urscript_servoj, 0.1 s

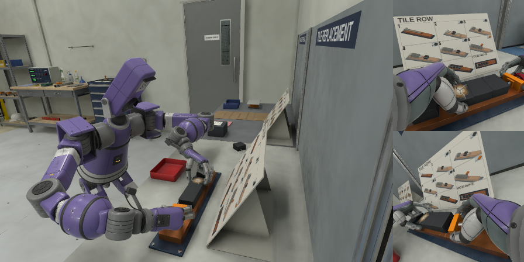R joints 109 45 -74 68 140 -59 -4, 610 -110 50, -41 76 -50, 88 47 0, 44, tips 15 18 124, 24 76 125, 6 76 125, -10 41 58. L joints 120 44 -84 128 36 -80 115, 556 52 54, 31 -41 -86, -92 -35 -16, 52, tips 15 -14 124, 23 -81 126, 6 -80 125, -10 -44 55. Torso joints 289. Base. Camera 1081 -535 561, -62 70 -35, 76 65 -5
servoj([1.9091, 0.7868, -1.2887, 1.1901, 2.4447, -1.0292, -0.0620]) # right
rq_move(139) # right
set_thumb([0.015, 0.018, 0.124]) # right
set_index([0.024, 0.076, 0.125]) # right
set_middle([0.006, 0.076, 0.125]) # right
set_ring([-0.010, 0.041, 0.058]) # right
servoj([2.0897, 0.7745, -1.4662, 2.2298, 0.6231, -1.3989, 2.0050]) # left
rq_move(118) # left
set_thumb([0.015, -0.014, 0.124]) # left
set_index([0.023, -0.081, 0.126]) # left
set_middle([0.006, -0.080, 0.125]) # left
set_ring([-0.010, -0.044, 0.055]) # left
set_torso([0.289])
set_base([0.000, 0.000, 0.0000])

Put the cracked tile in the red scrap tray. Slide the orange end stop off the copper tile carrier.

servoj([1.9403, 0.7929, -1.2864, 1.2008, 2.4300, -1.0410, -0.0264]) # right
rq_move(176) # right
set_thumb([0.016, 0.031, 0.122]) # right
set_index([0.023, 0.068, 0.124]) # right
set_middle([0.006, 0.068, 0.124]) # right
set_ring([-0.010, 0.042, 0.056]) # right
servoj([2.0892, 0.7736, -1.4677, 2.2314, 0.6181, -1.4010, 2.0068]) # left
rq_move(157) # left
set_thumb([0.016, -0.033, 0.121]) # left
set_index([0.023, -0.072, 0.125]) # left
set_middle([0.006, -0.070, 0.123]) # left
